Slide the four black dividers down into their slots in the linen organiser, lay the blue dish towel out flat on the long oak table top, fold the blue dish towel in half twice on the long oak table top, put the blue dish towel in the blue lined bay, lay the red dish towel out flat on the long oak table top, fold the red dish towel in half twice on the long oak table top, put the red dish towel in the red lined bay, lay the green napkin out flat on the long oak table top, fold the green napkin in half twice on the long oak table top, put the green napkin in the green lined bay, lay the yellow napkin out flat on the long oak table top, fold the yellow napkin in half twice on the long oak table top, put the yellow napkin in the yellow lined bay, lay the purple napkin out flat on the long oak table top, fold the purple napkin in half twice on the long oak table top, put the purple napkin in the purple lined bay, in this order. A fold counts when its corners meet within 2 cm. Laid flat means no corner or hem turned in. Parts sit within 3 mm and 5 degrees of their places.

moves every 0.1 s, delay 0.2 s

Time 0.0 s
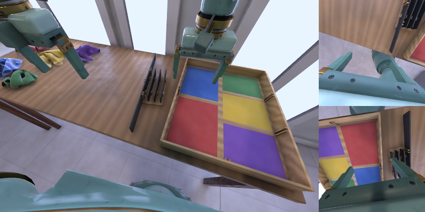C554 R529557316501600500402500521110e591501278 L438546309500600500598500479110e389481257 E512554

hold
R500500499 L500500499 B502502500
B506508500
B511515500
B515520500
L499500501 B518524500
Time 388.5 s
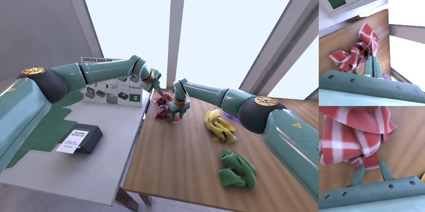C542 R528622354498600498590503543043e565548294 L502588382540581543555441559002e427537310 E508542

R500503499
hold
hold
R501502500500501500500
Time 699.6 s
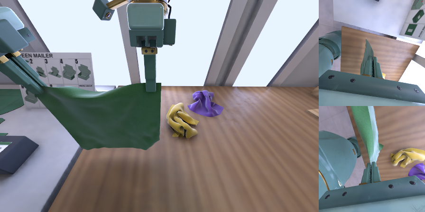C542 R498534300500597475500525597002e562489282 L436534299500599514500486599002e379505255 E500542

B496470500
B495463500
B495457500
B494452500
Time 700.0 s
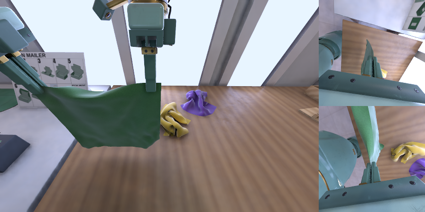C542 R498534300500597475500525597002e561489282 L436534299500599514500486599002e378505256 E500542

B494448500
B494444500
B493440500
B492437500
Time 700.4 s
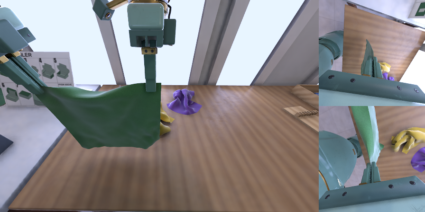C542 R498534300500597475500525597002e560489282 L436533299500599514500486599002e376505256 E500542

B492435500
B492434500
B492434500
B492434500
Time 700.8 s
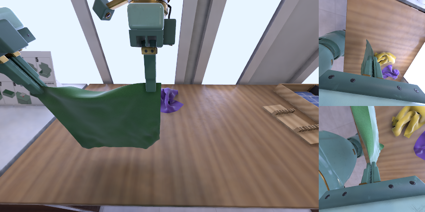C542 R498534300500597475500525597002e559489283 L436533299500599514500486599002e376505256 E500542

B492434500
B492435500
B493438500
B493441500
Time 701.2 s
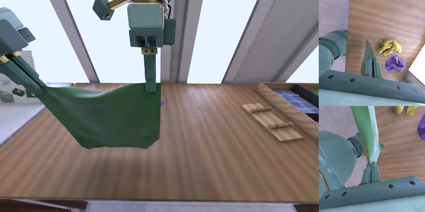C542 R498534300500597475500525597002e559489283 L436533299500599514500486599002e376505256 E500542

B493444500
B494448500
B494453500
B495459500
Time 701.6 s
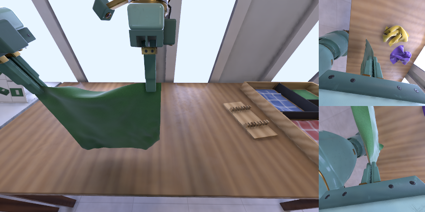C542 R498534300500597475500525597002e560489282 L436533299500599514500486599002e376505256 E500542

B496464500
B496470500
B497477500
L499500499 B498483500
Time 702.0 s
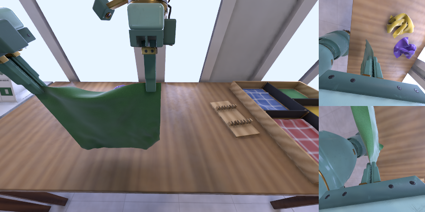C542 R498534300500597475500525597002e561489282 L436533299500599514500486599002e378505256 E500542

B499490500
hold
hold
hold
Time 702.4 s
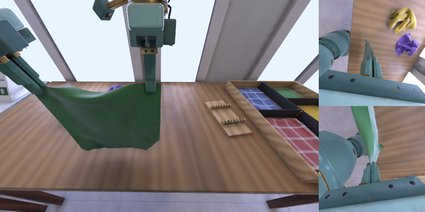C542 R498534300500597475500525597002e562489282 L436533299500599514500486599002e379505255 E500542

hold
hold
hold
R503499504501500500500 L503500504
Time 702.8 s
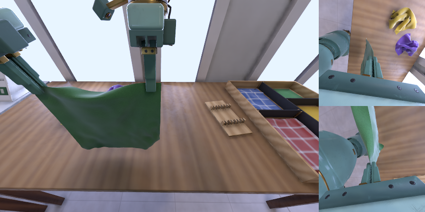C542 R498534300500597475500525597002e562489282 L436534299500599514500486599002e379505255 E500542

R508499509503500500500 L508500510501500500500
R514499518507500500500 L515499519502500500500
R519499526509500500500 L520498527502500500500
R522499530510500500500 L523498530503500500500
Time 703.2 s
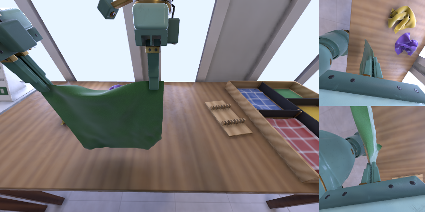C542 R500534303500598479500521598002e564489282 L438534302500599514500486599002e381505257 E500542

R523500532511500500500 L524498531
R524499532512500500500 L523498532503500499500
R524499531512500499500 L522498532504500499500
R524500531512500499500 L522497533504501500500
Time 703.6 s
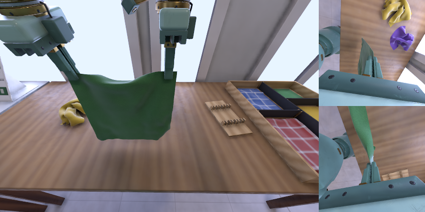C542 R509534316500600494500506600002e569488281 L448533315500599517500483599002e390501267 E500542

R523501532511500500500 L522497533503501500500
R522499534511500500500 L523498533503500500500
R521498535512500500500 L522498534504500500500
R519498535512500500500 L519499535505500500500
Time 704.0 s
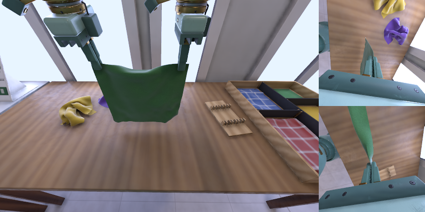C542 R520534331500599511500489599002e576489281 L458532330500598520500480598002e401499276 E500542

R516498535511500500500 L517500536506500499500
R513498536510500500500 L514500537508500499500
R511498539510500500500 L512499537509500500500
R509499540510500500500 L510499538510500500500
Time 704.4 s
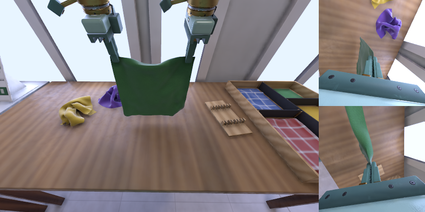C542 R527533346500596526500474596002e579491282 L466532346500596526500474596002e413499284 E500542

R508500539509500500500 L509499539510500500500
R507500538509500500500 L507499540510500500500
R507500536509500500500 L506500537509500500500
R505499527507500500500 L504500527507500500500
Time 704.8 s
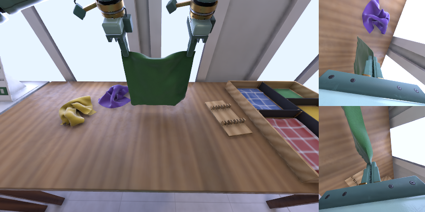C542 R532533364500592538500462592002e576495286 L471532362500592539500461592002e423502289 E500542

R503498516505500500500 L502499517505500500500
R501498507 L501498508
hold
hold
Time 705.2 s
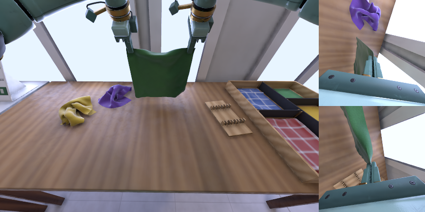C542 R534533374500589546500454589002e573499289 L472533373500589546500454589002e431505292 E500542

hold
hold
hold
L500498499
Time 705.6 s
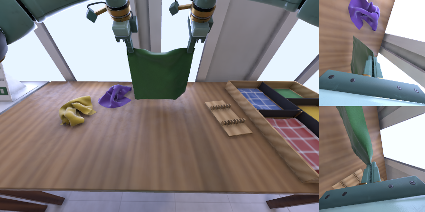C542 R534533374500589546500454589002e572500289 L472533373500589546500454589002e431505292 E500542

R499498498 L501498498
hold
hold
hold
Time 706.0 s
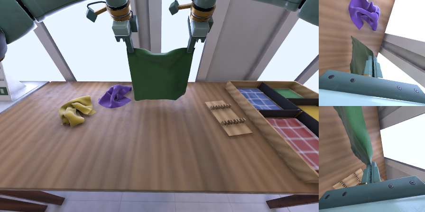C542 R534533374500589546500454589002e572499289 L473532373500589546500454589002e431505292 E500542

hold
hold
hold
hold
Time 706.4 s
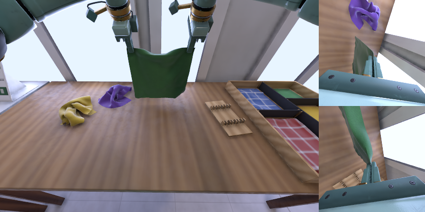C542 R534533374500589546500454589002e572499289 L473532373500589546500454589002e431505292 E500542

hold
hold
hold
hold
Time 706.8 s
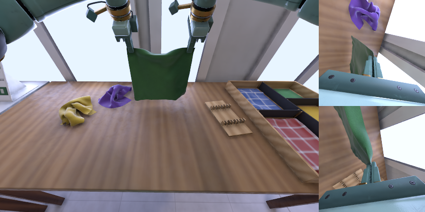C542 R534533374500589546500454589002e572499289 L473532373500589546500454589002e431505292 E500542

hold
hold
hold
hold
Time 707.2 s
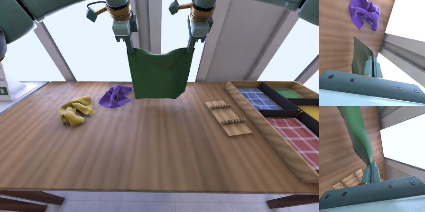C542 R534533374500589546500454589002e572499289 L473532373500589546500454589002e431505292 E500542

hold
hold
hold
hold
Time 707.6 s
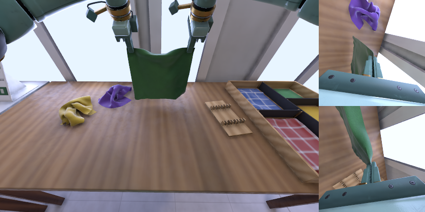C542 R534533374500589546500454589002e572499289 L473532373500589546500454589002e431505292 E500542

hold
hold
hold
hold
hold
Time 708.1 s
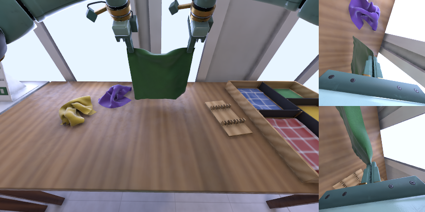C542 R534533374500589546500454589002e572499289 L473532373500589546500454589002e431505292 E500542

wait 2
R500500499
R500503498 L500503498
R500509496 L500509496
R500517493 L499517493
R501524490 L499524490
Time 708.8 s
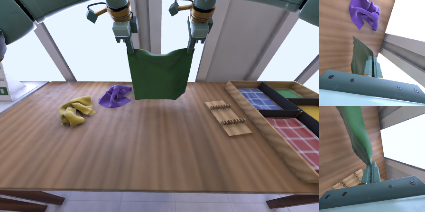C542 R534534374500589546500454589002e573500289 L473534373500589546500454589002e431505292 E500542

R500527487 L500527488
R500527485501500500500 L500527486501500500500
R500526483 L500528483
R500525481501500500500 L499527480
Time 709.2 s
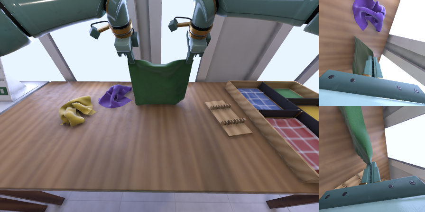C542 R534545369500588547500453588002e580502289 L472544369500588547500453588002e424509292 E500542

R500525480 L499527479501500500500
R501525479501500500500 L500525479
R501524479 L500524479501500500500
R500524479501500500500 L500523478501500500500
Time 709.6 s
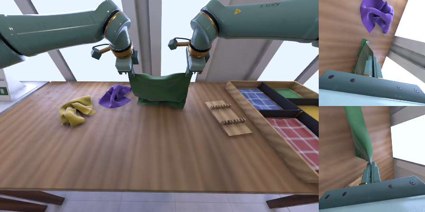C542 R534557361501587548500452587002e588504287 L472556360500587549500451587002e415514291 E500542

R499524479501500500500 L500524478
R500524478501500500500e509503497 L500525479501501500500
R501524478501500500500 L499525479
R500524477501500500500 L499524477501500500500
